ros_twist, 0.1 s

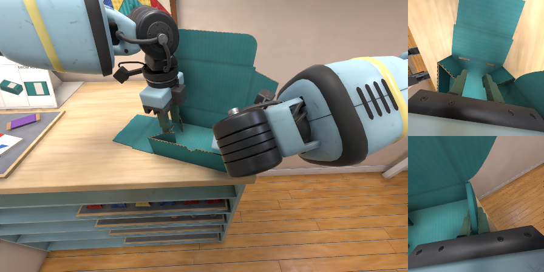R 498 -113 878, 64 -24 -73, -34 -94 0, 9. L 549 65 901, 0 0 -100, 94 -34 0, 40. Base. Head -3 46. Camera 232 -4 1181, 70 -4 -72, -5 -100 0

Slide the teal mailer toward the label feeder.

right_twist: {linear: {x: 0.000, y: 0.000, z: 0.000}, angular: {x: 0.00, y: 0.00, z: 0.00}}
right_gripper: {position: 0.008}
left_twist: {linear: {x: -0.007, y: -0.006, z: -0.002}, angular: {x: 0.00, y: 0.00, z: 0.00}}
left_gripper: {position: 0.040}
cmd_vel: {linear: {x: 0.000, y: 0.000}, angular: {z: 0.00}}
head: {pan: 0.00, tilt: 0.00}
